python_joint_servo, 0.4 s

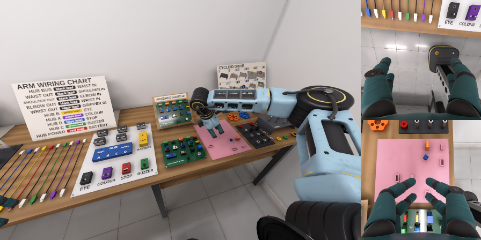R joints 110 53 -113 105 -98 102 52, 464 -336 888, -2 -47 -88, -100 7 -1, 18, tips 19 -17 131, 19 17 131, -19 17 131, -19 -17 131. L joints 101 90 -75 125 -74 111 -52, 333 359 991, 0 0 -100, 0 -100 0, 112, tips 19 66 131, 19 -66 131, -19 -66 131, -19 66 131. Torso joints 593. Base. Camera 133 -30 1304, 72 -27 -63, -35 -94 0
right.servo_j([1.915, 0.931, -1.981, 1.837, -1.709, 1.775, 0.913])
right.gripper.move(0.018)
right.move_thumb(0.019, -0.017, 0.131)
right.move_index(0.019, 0.017, 0.131)
right.move_middle(-0.019, 0.017, 0.131)
right.move_ring(-0.019, -0.017, 0.131)
left.servo_j([1.766, 1.578, -1.301, 2.189, -1.288, 1.945, -0.907])
left.gripper.move(0.112)
left.move_thumb(0.019, 0.066, 0.131)
left.move_index(0.019, -0.066, 0.131)
left.move_middle(-0.019, -0.066, 0.131)
left.move_ring(-0.019, 0.066, 0.131)
torso.move(0.593)
base.move(0.000, 0.000, 0.000)

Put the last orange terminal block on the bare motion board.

right.servo_j([1.975, 1.325, -2.020, 1.832, -1.834, 1.696, 0.543])
right.move_thumb(0.019, -0.018, 0.132)
left.servo_j([1.763, 1.579, -1.304, 2.191, -1.292, 1.941, -0.907])
torso.move(0.594)
